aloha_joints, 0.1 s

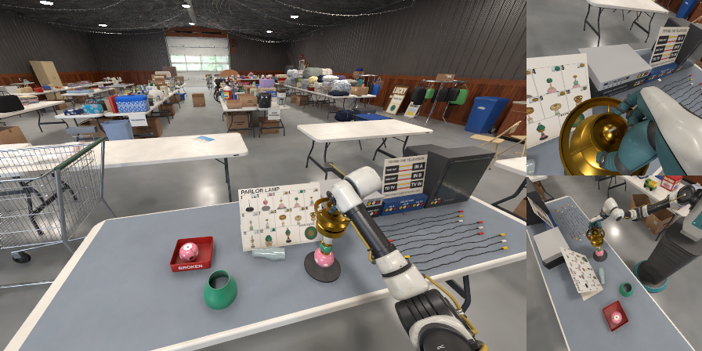R joints 26 46 97 22 -88 66, 526 -527 1080, 30 16 -94, 49 -87 0, 37, tips 15 12 124, 15 83 126, 6 45 63, -10 42 56, -22 41 51. Torso joints 399. Base. Camera 81 -43 1530, 81 -35 -47, -40 -92 0
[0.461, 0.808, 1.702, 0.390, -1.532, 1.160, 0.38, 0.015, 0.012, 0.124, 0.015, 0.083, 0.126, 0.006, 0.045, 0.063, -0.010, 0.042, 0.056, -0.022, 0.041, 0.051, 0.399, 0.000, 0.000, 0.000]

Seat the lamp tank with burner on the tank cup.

[0.447, 0.806, 1.702, 0.387, -1.520, 1.165, 0.22, 0.017, 0.034, 0.121, 0.017, 0.060, 0.123, 0.006, 0.045, 0.063, -0.010, 0.042, 0.056, -0.021, 0.041, 0.051, 0.399, 0.000, 0.000, 0.000]
